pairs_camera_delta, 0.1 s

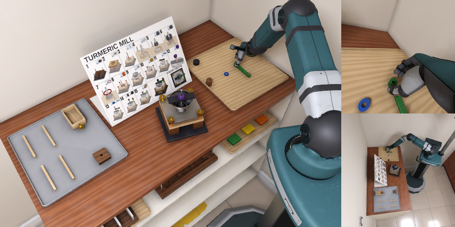R 311 -247 1454, -23 54 81, 27 -76 59, 36, tips 15 21 124, 24 72 125, 6 73 126. Base. Camera 1029, -1 -62 -78

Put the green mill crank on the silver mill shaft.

position x=+0 y=+3 z=+4 rotation rx=+0.1 ry=-0.1 rz=+0.0 grip=-1 thumb thumb_x=+0 thumb_y=+0 thumb_z=+0 index index_x=+0 index_y=+0 index_z=+0 middle middle_x=+0 middle_y=+0 middle_z=+0 | base forward=+0 left=+0 turn_left=+0.0
